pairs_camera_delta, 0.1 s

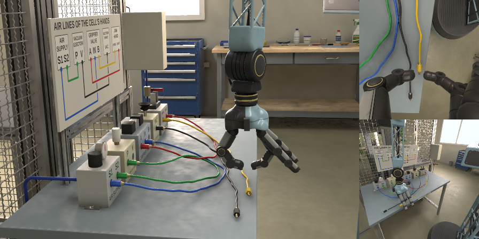R 181 130 1229, 5 97 24, 99 -2 -13, 18, tips 0 -21 158, 30 125 157, 0 20 160, -30 122 160. Base. Camera 493, -2 -97 -24

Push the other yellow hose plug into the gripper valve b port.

position x=+5 y=+10 z=-13 rotation rx=-0.3 ry=-1.9 rz=-0.1 grip=-1 thumb thumb_x=+0 thumb_y=-1 thumb_z=+1 index index_x=+0 index_y=+0 index_z=+0 middle middle_x=+0 middle_y=+0 middle_z=+0 ring ring_x=+0 ring_y=+3 ring_z=-3 | base forward=+0 left=+0 turn_left=+0.0
